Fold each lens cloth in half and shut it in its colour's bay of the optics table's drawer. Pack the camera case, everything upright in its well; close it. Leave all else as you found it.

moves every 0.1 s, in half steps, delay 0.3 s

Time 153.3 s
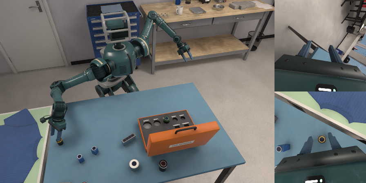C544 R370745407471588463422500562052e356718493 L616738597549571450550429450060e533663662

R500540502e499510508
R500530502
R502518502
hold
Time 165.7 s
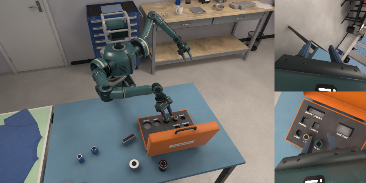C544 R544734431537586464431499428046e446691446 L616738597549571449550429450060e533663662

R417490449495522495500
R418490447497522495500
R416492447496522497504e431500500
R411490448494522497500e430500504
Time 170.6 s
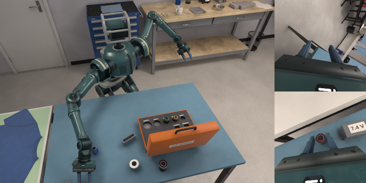C544 R426756339500568427400501501039e399706448 L616738597549571450550429450060e533663662

hold
R500500500500500500493
hold
hold
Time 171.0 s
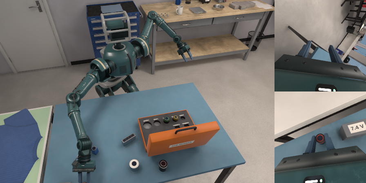C544 R426756339500568427400501501029e399706448 L616738597549571450550429450060e533663662

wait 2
R500480500
R502456500
R504432503
R507422505
R519432518500496500500
R537450531500490500500
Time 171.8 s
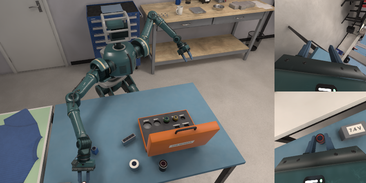C544 R427750339500568427400501501029e397703448 L616738597549571450550429450060e533663662

R551468545500484500500
R563480558500482500500
R570490563500480500500
R575494562500480500500
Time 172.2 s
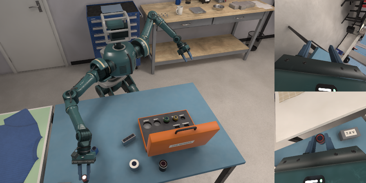C544 R431738343503568427400501497029e394701449 L616738597549571450550429450060e533663662

R574492563500480500500
R574492565500480500500
R570494567502480500500
R570498567502480498500
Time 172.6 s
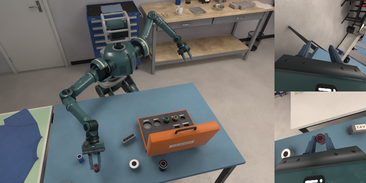C544 R445735355513568428401500483029e389701452 L616738597549571450550429450060e533663662

R570496565500480498500e502492500
R570492565500480500500
R570490563500480500500
R570492563500480500500
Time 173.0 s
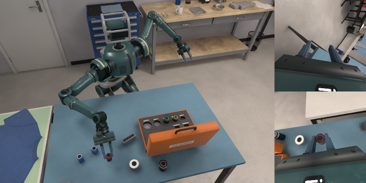C544 R461733369523568431405501469029e388702453 L616738597549571450550429450060e533663662

R568492564500482500500
R570492567500482500500
R572494563500480500500e526488488
R575498560502480500500e535486486
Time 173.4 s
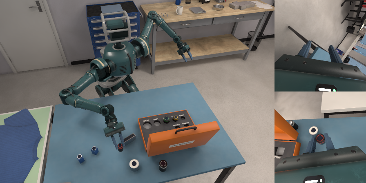C544 R476732383533568434410501456029e390700452 L616738597549571450550429450060e533663662

R582496555500480500500e543486483
R587494551500480500500
R587496549500480498500
R581498546500482498500
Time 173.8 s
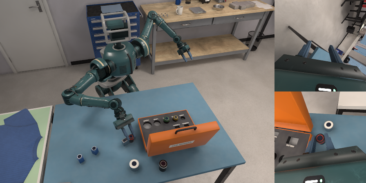C544 R493731398543568441419500442029e398698448 L616738597549571450550429450060e532664662

R552500529500490500500
R519500509500496500500
hold
hold
